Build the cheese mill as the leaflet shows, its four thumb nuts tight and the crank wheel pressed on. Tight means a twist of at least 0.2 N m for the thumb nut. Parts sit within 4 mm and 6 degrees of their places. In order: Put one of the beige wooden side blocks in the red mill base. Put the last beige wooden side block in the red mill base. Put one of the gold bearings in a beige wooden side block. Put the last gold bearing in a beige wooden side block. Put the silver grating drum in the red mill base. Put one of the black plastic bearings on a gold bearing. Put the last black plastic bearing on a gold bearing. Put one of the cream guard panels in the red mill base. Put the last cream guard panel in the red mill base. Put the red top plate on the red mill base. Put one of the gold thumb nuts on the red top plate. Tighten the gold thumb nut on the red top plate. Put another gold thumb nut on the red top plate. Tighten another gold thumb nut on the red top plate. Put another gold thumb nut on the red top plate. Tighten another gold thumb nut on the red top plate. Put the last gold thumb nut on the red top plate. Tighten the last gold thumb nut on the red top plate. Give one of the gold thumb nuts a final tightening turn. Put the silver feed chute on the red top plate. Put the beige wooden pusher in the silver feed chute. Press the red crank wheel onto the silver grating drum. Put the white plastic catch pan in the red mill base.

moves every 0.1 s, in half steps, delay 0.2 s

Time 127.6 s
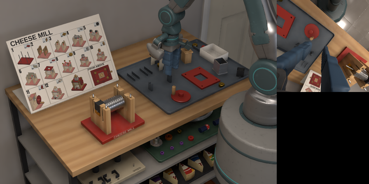C536 R538753631499600500444499417034e584613592

R594512551501488497500
R596510550502488499500
R596508551502488499500
R595504553502488499500
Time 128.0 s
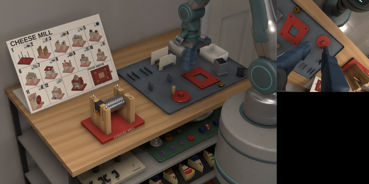C536 R557756642499600499451499413034e591613598

R593506553501488497500
R594510554501488497500
R591512553501490497500
R590510552501490497500
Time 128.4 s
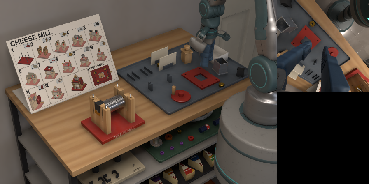C536 R577757652499600499459499409034e599614605

R592510550501488497500
R593510549503488497500
R591508550503488497500
R589510550501490497500
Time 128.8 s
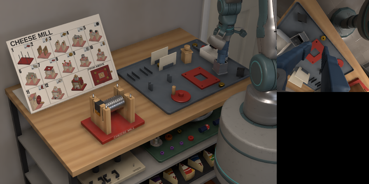C536 R596760663499600499467499406034e607617612

R585522551
R577536548501498498500
R547546532
R516546512
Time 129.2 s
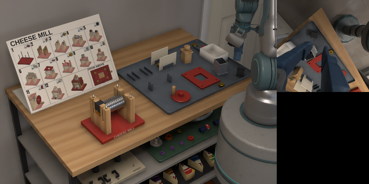C536 R614764674499600499472499404034e615622621

R500530500
R498510499
hold
hold
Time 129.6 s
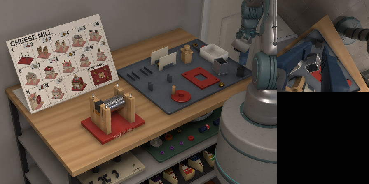C536 R618772677500600500473500404034e616626627

hold
hold
R497498497
hold
R497498497
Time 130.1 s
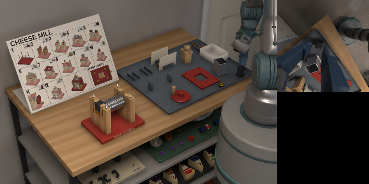C536 R618772677500600500472500404034e616626627

hold
hold
R499504496500498500500
R499510496500496500500
R499518496
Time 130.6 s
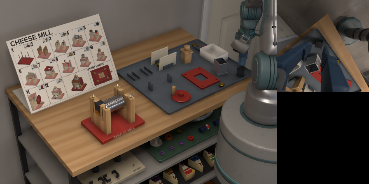C536 R618772677500600500473500404034e616627627

R499524496501498502500
R499528496
R499528496
R499528496
